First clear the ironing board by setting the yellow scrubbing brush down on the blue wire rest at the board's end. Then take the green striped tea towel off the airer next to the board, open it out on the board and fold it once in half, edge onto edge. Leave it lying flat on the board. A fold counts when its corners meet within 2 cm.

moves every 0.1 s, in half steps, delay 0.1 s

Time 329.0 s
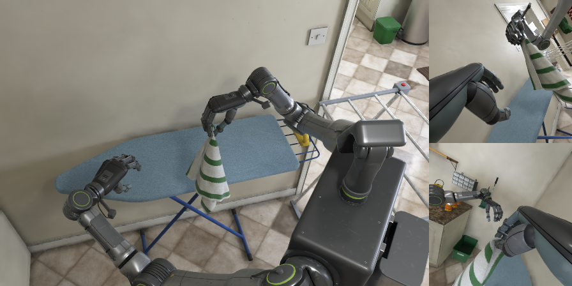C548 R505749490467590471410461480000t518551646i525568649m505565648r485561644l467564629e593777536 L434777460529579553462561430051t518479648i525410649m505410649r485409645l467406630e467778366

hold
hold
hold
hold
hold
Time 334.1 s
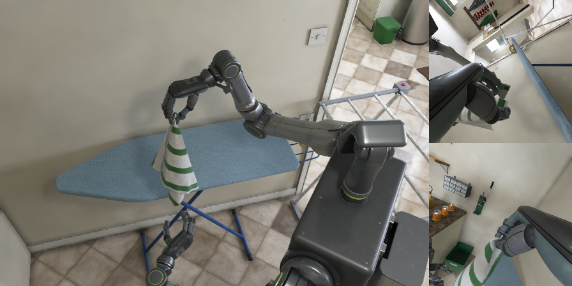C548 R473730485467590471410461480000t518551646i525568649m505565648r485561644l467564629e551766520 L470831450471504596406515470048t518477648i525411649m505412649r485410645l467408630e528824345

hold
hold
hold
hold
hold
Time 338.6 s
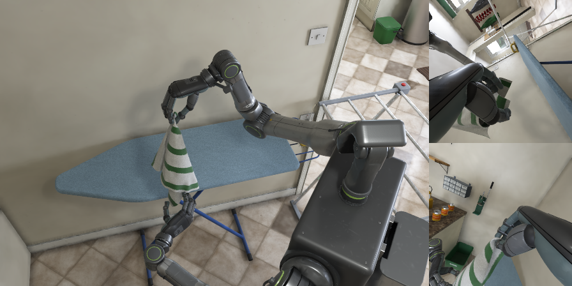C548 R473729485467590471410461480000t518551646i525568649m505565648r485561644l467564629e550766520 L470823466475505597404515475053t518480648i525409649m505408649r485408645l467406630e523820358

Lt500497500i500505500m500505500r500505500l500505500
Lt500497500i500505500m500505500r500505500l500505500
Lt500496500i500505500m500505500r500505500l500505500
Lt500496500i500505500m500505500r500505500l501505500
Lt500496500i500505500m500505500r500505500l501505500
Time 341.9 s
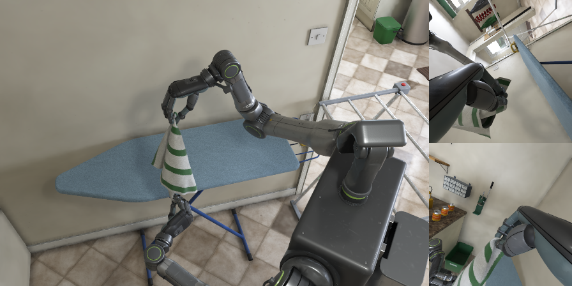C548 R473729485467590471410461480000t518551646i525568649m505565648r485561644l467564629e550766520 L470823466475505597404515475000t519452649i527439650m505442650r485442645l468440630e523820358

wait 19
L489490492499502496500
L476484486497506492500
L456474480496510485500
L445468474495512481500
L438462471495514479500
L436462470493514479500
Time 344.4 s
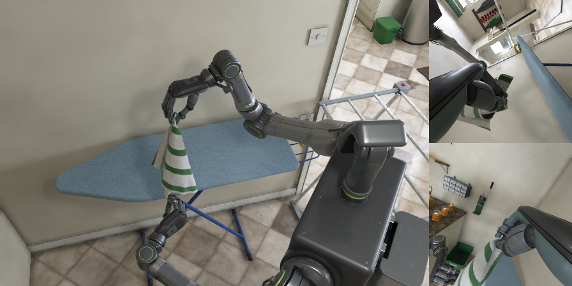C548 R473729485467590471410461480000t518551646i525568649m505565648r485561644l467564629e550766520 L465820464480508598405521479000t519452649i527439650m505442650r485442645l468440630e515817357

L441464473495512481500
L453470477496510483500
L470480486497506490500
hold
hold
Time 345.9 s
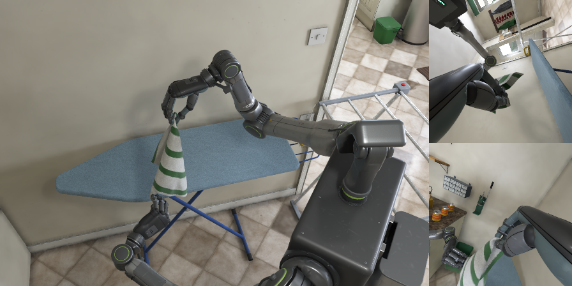C548 R473729485467590471410461480000t518551646i525567649m505565648r485561644l467564629e550766520 L453814459490514598407533486000t519452649i527439650m505442650r485443645l468440630e499811355

hold
hold
hold
hold
hold
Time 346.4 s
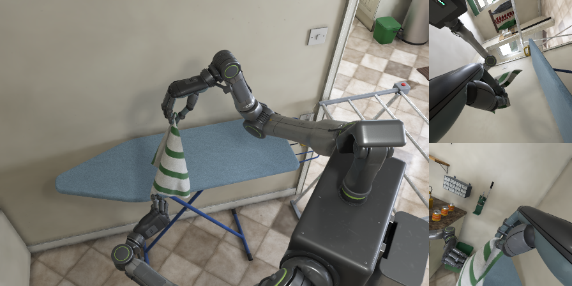C548 R473729485467590471410461480000t518551646i525567649m505565648r485561644l467564629e550766520 L453814459490514598407533486000t518451649i527439650m505442650r485443645l468440630e499811355

hold
hold
hold
hold
hold
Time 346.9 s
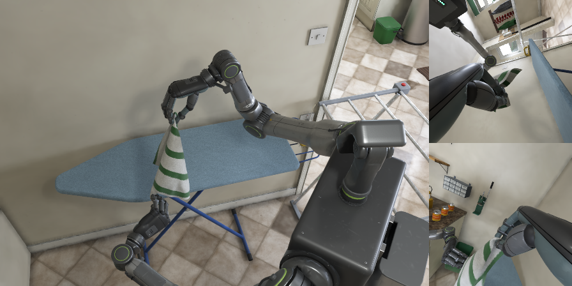C548 R473729485467590471410461480000t518551646i525567649m505565648r485561644l467564629e550766520 L453814459490514598407533486000t518451649i527439650m505442650r485443645l468440630e499811355

hold
Lm500506497
hold
hold
hold
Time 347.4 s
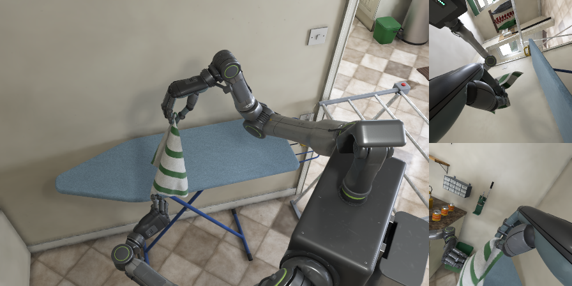C548 R473729485467590471410461480000t518551646i525567649m505565648r485561644l467564629e550766520 L453814459490514598407533486000t518451649i527439650m504442650r485443645l468440630e499811355

hold
hold
hold
hold
hold
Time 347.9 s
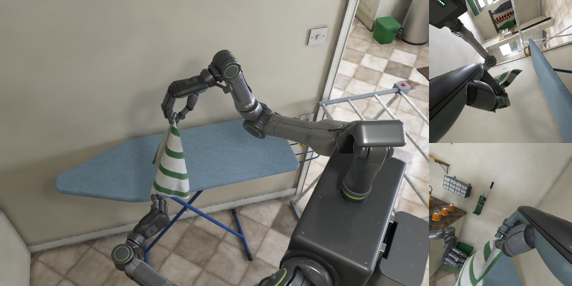C548 R473729485467590471410461480000t518551646i525567649m505565648r485561644l467564629e550766520 L453814459490514598407533486000t518451649i527439650m504442650r485443645l468440630e499811355

hold
hold
hold
hold
hold
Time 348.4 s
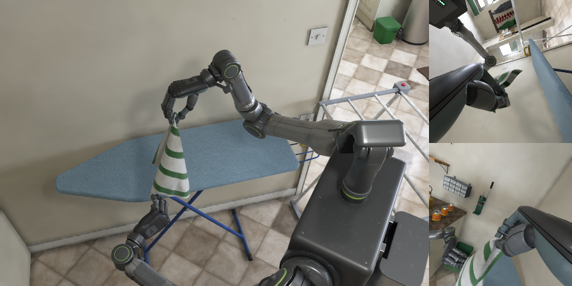C548 R473729485467590471410461480000t518551646i525567649m505565648r485561644l467564629e550766520 L453814459490514598407533486000t518451649i527439650m504442650r485443645l468440630e499811355

hold
hold
hold
hold
hold
hold
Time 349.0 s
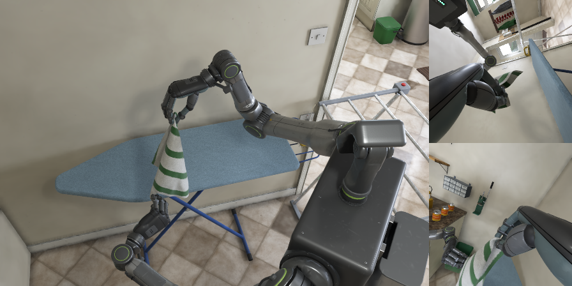C548 R473729485467590471410461480000t518551646i525567649m505565648r485561644l467564629e550766520 L453814459490514598407533486000t518451648i527439650m504442650r485443645l468440630e499811355

hold
hold
hold
hold
hold
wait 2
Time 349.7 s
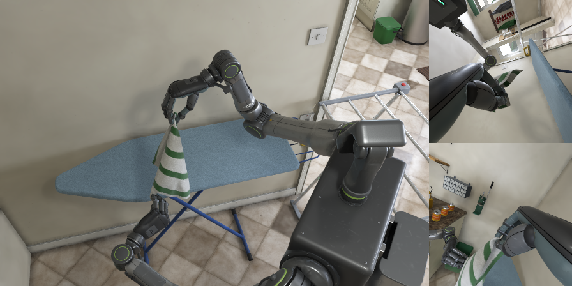C548 R473729485467590471410461480000t518551646i525567649m505565648r485561644l467564629e550766520 L453814459490514598407533486000t518451648i527439650m504442650r485443645l468440630e499811355

hold
hold
hold
hold
hold
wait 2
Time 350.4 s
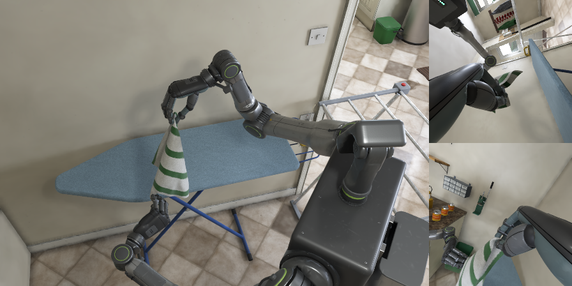C548 R473729485467590471410461480000t518551646i525567649m505565648r485561644l467564629e550766520 L453814459490514598407533486000t518451648i527439650m504442650r485443645l468440630e499811355

hold
hold
hold
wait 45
R524506503 L497482504499504494500
R547514511498500500500 L492462513496510487500
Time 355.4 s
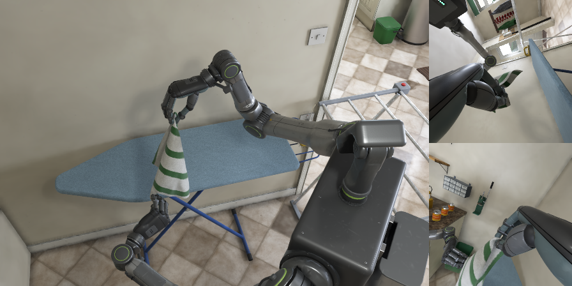C548 R473729485467590471410461480000t518551646i525568649m505565648r485561644l467564629e551766521 L453814459490514598407533486000t517451648i527439650m504442650r485443645l468440630e499810355

R578526521496502501500 L487438522493516481500
R599534530 L483420532489520476500
R612538534496502499500 L481410536490522474500
R618540533496502499500 L478404537488522474500
R621540532494502497500 L476404537488522472500
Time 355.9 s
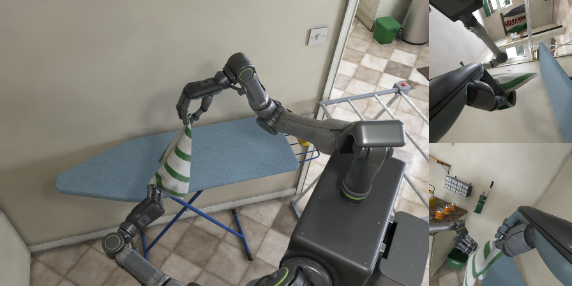C548 R486735489466589470410460482000t518551646i525567649m505565648r485561644l467564629e567769530 L451803463502519598411544493000t517451648i527439650m504442650r485443645l468440630e490803361

R619540531494502497500 L476404537488522472500
R619540531494502497500 L476404537488522472500
R615540531496502497500 L479406535490520472500
R603534525496502497500 L482416530489518476500
R584528520 L486432524493514481500
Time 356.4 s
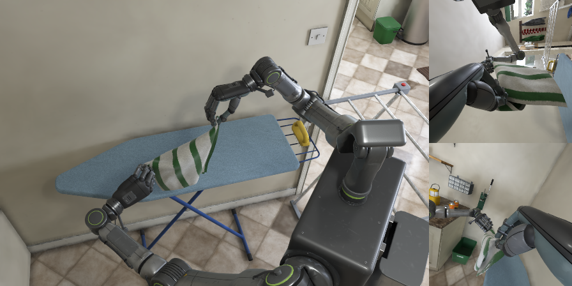C548 R512744497466589468410460485000t518551646i525567649m505565648r485561644l467564629e613763547 L446783472523525594422562503000t517451648i527439650m504442650r485443645l468440630e475782374

R555518510498502498500 L490454513494508487500
R528508504
R508502497498500498500
hold
hold
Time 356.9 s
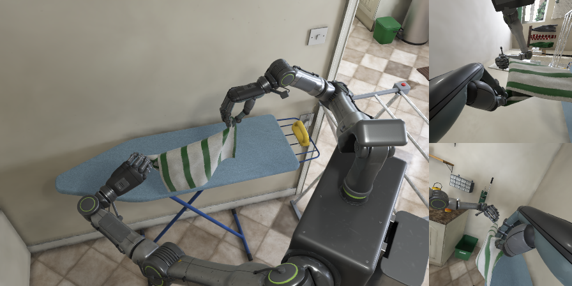C548 R521747499467589467409461486000t518551646i525567649m505565648r485561644l467564629e627757548 L445776475530527592427568504000t517451648i527439650m504442650r485443645l468440630e472776378

hold
R504496499
L505496497
L505496495
L505496495
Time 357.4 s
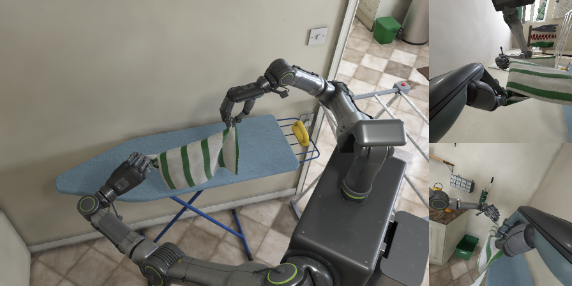C548 R521747499468589467409461486000t518551646i525567649m505565648r485561644l467564629e627757548 L445776475530527592427568504000t517451648i527439650m504442650r485443645l468440630e472776378

hold
hold
R503498496
hold
hold
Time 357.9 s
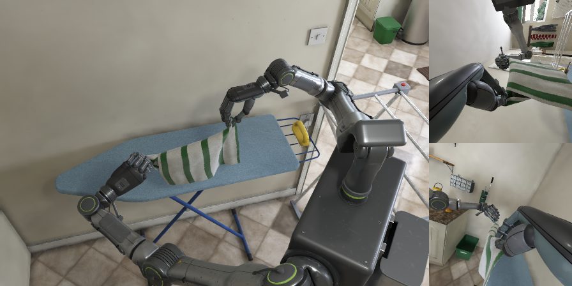C548 R520747499468589467409461486000t518551646i525567649m505565648r485561644l467564629e627757548 L445776475530527592427568504000t517451648i527439650m504442650r485443645l468440630e472777378

hold
hold
hold
hold
hold
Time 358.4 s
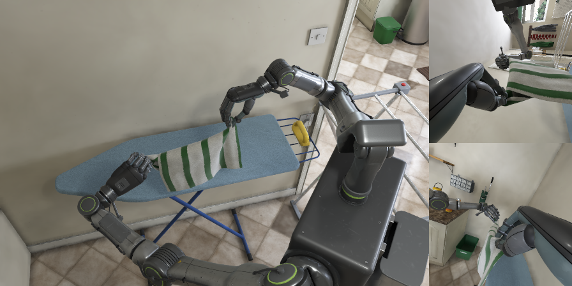C548 R520747499468589467409461486000t518551646i525567649m505565648r485561644l467564629e627757548 L445776475530527592427568504000t517451648i527439650m504442650r485443645l468440630e472777378

hold
hold
hold
hold
hold
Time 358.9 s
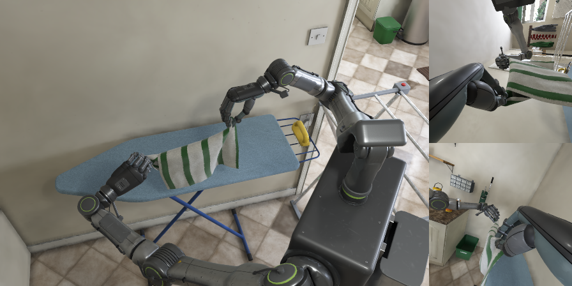C548 R521747499468589467409461486000t518551646i525567649m505565648r485561644l467564629e627757548 L445776475530527592427568504000t517451648i527439650m504442650r485443645l468440630e472777378

hold
hold
hold
hold
hold
